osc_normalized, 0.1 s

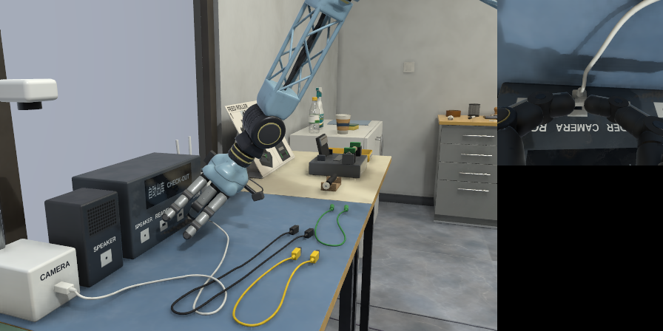R 839 -306 45, 60 -6 -80, 17 98 5, 10, tips 0 -18 158, 30 126 155, 0 15 160, -30 124 157. Camera 603 678 382, 11 -97 -21, -99 -11 -1

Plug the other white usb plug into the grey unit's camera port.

[0.017, 0.002, 0.002, 0.000, 0.000, 0.000, 1.00, 0.000, 0.000, 0.000, 0.000, 0.000, 0.000, 0.000, 0.000, 0.000, 0.000, 0.000, 0.000]
